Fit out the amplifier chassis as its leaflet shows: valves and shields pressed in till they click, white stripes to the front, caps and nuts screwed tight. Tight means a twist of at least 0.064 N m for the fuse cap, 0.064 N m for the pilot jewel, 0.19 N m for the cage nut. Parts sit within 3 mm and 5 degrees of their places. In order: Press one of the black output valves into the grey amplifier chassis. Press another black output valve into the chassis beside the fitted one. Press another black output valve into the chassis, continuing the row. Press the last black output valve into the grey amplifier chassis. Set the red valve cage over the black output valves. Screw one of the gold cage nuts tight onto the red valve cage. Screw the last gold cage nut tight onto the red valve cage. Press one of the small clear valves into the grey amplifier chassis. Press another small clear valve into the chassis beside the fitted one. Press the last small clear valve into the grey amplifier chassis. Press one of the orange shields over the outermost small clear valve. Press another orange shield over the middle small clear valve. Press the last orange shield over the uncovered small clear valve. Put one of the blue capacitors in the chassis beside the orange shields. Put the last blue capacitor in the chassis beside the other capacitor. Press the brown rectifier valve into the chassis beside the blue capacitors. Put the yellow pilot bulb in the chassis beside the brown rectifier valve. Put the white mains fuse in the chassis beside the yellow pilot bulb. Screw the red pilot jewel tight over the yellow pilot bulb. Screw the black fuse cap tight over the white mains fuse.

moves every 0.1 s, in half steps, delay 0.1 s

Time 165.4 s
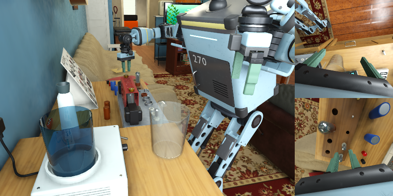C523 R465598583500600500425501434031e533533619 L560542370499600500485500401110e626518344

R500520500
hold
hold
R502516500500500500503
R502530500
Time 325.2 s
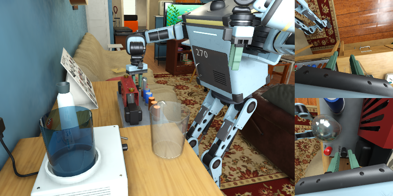C523 R486601519500600500419500441027e486543596 L571542410500600500485500401038e636517384

R500500500500382500500
R500500500500382500500e498486500
R500500500500382500500
R500500500500382500500
R500502500500382500500
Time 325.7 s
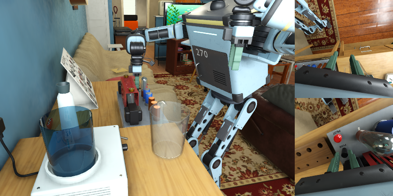C523 R486601519500600500517500401027e486540596 L571542410500600500485500401038e637517384

R500500500500380500500
R500500500500382500500e496484496
R500500500500390500500
R500500500500430500500
hold
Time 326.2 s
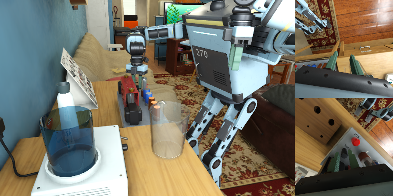C523 R486601519500600500595500469027e485537596 L571542410500600500485500401038e636517384

R500500500500496500500
hold
hold
R500500500502502500487
hold
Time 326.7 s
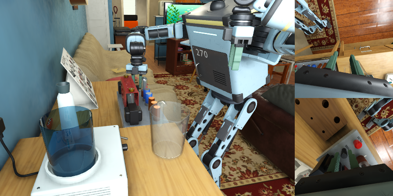C523 R486601519500600500598500480027e485537596 L571542410500600500485500401038e636517384

R498500500500500500500
hold
hold
R498500500500500500493
hold
R498500500500500500504
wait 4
R498500500500546500500
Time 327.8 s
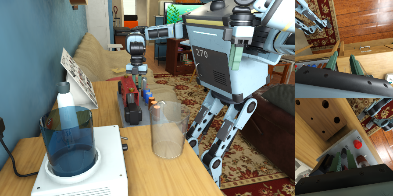C523 R486601519500600500598500480019e485537596 L571542410500600500485500401038e636517384

R498500498500592500500
R498500498500610500500
R498500498500610500500
R498500498500612502500
R496498498500610502500e502504500
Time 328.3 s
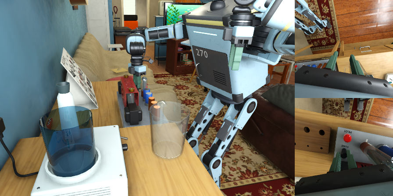C523 R486601519500600501551500414019e485540596 L571542410500600500485500401038e636517384

R496498498500610500500
R496498500500612502500
R496498500500612502500
R496498500500610502500
R496498502500610502500e500504502
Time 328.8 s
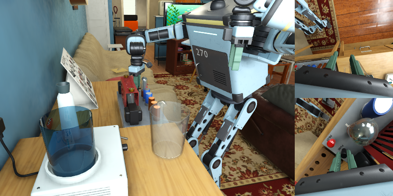C523 R486601519501600500453501412019e486542596 L571542410500600500485500401038e637517384

R496498502500612500500
R496498502500612500500
R498498502502610502500
R498498502502612500500
R498498502500612500500
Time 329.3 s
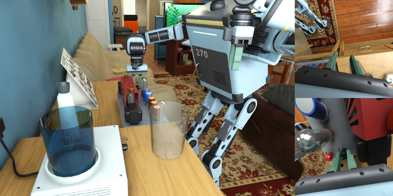C523 R486601518500600500400500494019e486545596 L571542410500600500485500401038e636517384

R500498502500610500500e502506500
R500498502502610500500
R502498502502610500500
R502498500500610500500
R502498500500610500500
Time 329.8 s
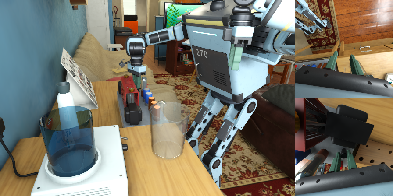C523 R486601519500600500444500583019e487548596 L570542410500600500485500401038e636517384

R502498500500608500500
R502498500500610500500e502508498
R502498498500610500500
R502498498500610500500
R502498498500608500500
